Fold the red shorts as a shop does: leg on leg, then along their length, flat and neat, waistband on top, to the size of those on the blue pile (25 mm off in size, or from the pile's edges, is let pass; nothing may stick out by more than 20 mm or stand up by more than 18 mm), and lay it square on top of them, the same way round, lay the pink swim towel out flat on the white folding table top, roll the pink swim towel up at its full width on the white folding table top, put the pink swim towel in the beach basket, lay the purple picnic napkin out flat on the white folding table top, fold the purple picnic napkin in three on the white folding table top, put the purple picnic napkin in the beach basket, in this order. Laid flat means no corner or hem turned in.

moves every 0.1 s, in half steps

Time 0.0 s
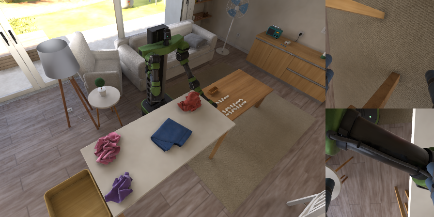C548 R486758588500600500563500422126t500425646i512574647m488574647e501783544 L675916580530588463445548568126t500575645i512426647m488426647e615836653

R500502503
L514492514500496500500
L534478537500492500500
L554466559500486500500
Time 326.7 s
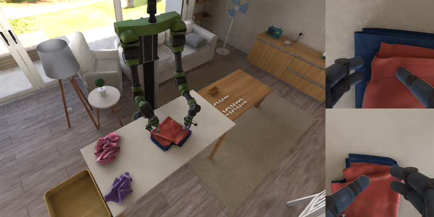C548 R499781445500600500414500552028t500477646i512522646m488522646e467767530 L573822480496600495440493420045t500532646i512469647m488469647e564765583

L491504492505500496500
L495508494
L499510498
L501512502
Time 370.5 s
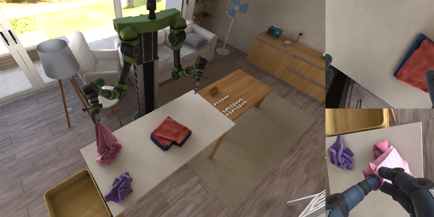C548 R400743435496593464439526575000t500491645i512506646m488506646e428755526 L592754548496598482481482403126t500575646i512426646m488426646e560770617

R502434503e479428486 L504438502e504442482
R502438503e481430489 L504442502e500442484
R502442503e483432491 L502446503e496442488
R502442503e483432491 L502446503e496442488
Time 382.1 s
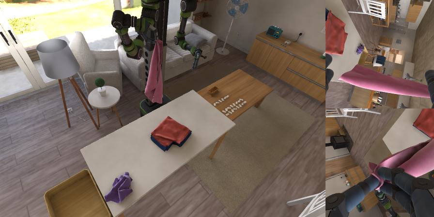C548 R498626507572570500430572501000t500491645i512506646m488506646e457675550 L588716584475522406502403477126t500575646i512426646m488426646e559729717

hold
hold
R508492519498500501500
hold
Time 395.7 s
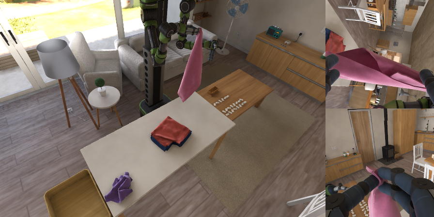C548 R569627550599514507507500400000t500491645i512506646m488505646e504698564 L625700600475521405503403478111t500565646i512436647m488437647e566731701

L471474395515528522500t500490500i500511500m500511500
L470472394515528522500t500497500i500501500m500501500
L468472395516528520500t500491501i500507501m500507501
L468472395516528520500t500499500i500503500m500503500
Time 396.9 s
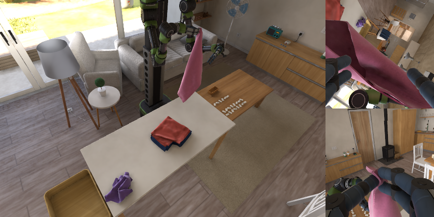C548 R569627550599514507507500400000t500491645i512506646m488505646e504698563 L615691567442526422515410459082t500550646i512451647m488451647e589725677

hold
Lt500503499
hold
hold
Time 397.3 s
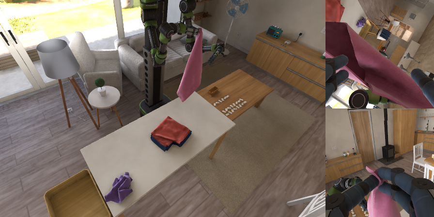C548 R569627550599514507507500400000t500491645i512506646m488505646e504698564 L615691567442526422515410459089t500554645i512448647m488448647e589725677

hold
hold
hold
hold
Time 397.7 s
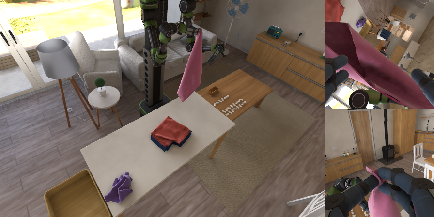C548 R569627550599514507507500400000t500491645i512506646m488505646e504698563 L615691567442526422515410459089t500554645i512448647m488448647e589725677

hold
hold
hold
hold
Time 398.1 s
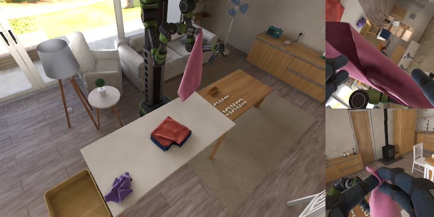C548 R569627550599514507507500400000t500491645i512506646m488505646e504698563 L615691567442526422515410459089t500554645i512448647m488448647e589725677

hold
L495500504502504506500t500491500i500507499m500507499
L488500501504508515500t500487500i500511499m500511499
L484500500506512521500t500487500i500511500m500511500
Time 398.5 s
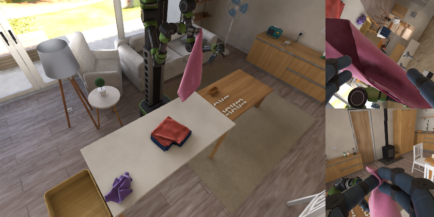C548 R569627550599514507507500400000t500491645i512506646m488505646e504698563 L614691567439524424518411457073t500545645i512455646m488455646e590725676

L482500499506514523500t500488500i500513500m500513500
L482500499507516522500t500497500i500503500m500503500
L482500499506516521500t500486498i500512499m500512499
L482500499505514522500t500496500i500505500m500505500
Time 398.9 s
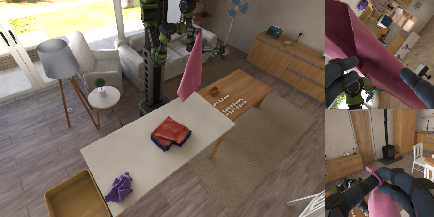C548 R569627550599514507507500400000t500491645i512506646m488505646e504698563 L611691566430519431525416452052t500534645i512465646m488465646e590724675

L482500499505514522500t500488498i500509499m500509499
L482500499506514523500t500502501i500501501m500500501
L482500499507514522500
L482500499507516522500
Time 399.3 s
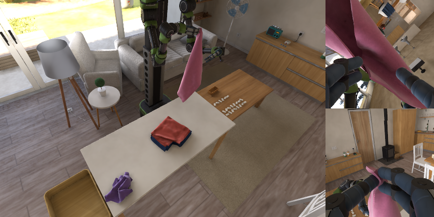C548 R569627550599514507507500400000t500491645i512506646m488505646e504698563 L608690566423512437531421447048t500533645i512468647m488467647e591724673

L482500499507516522500i500499500
L482500499506516523500
L482500499505514522500
L482500499505514522500
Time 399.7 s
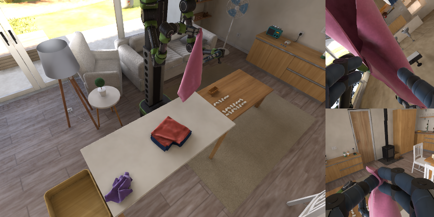C548 R569627550599514507507500400000t500491645i512506646m488505646e504698563 L605690565417504444536427442050t500534645i512467647m488467647e591723672

L482500499506514521500
L480502500507514522500
L480500500507514522500
L479502499506514523500
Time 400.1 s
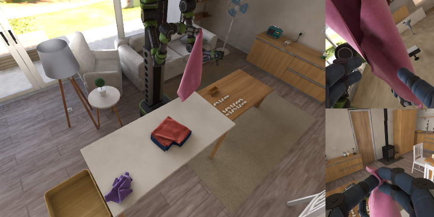C548 R569627550599514507507500400000t500491645i512506646m488505646e504698564 L601690565413495451540434436050t500534645i512467647m488467647e591723671

L480500498506514523500
L479500499506514523500
L480502500507514522500
L480502500505516522500
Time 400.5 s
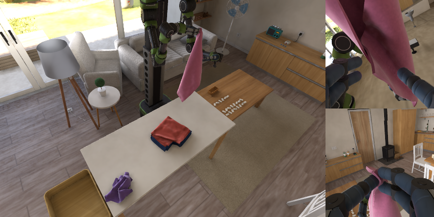C548 R569627550599514507507500400000t500491645i512506646m488505646e504698564 L598689564411486457542442431050t500534645i512467647m488467647e590723670

L482502499506514521500
L487500500504510515500
hold
hold
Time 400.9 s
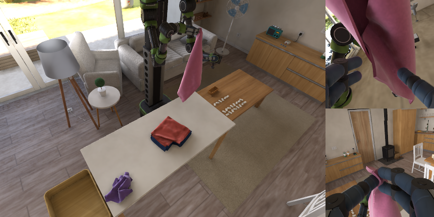C548 R569627550599514507507500400000t500491645i512506646m488505646e504698563 L596689564410479462543447427050t500534645i512467647m488467647e589722669

hold
hold
hold
L499502506
hold
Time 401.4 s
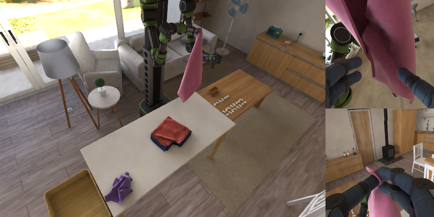C548 R569627550599514507507500400000t500491645i512506646m488505646e504698564 L596689564410479462543447427050t500534645i512467647m488467647e589722669

hold
L501500504
hold
hold
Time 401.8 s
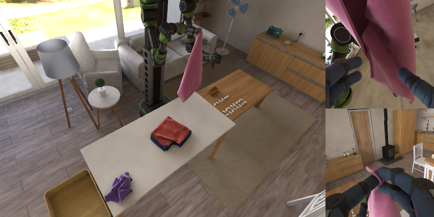C548 R569627550599514507507500400000t500491645i512506646m488505646e504698564 L596689564410479462543447427050t500534645i512467647m488467647e589723669

hold
hold
hold
hold
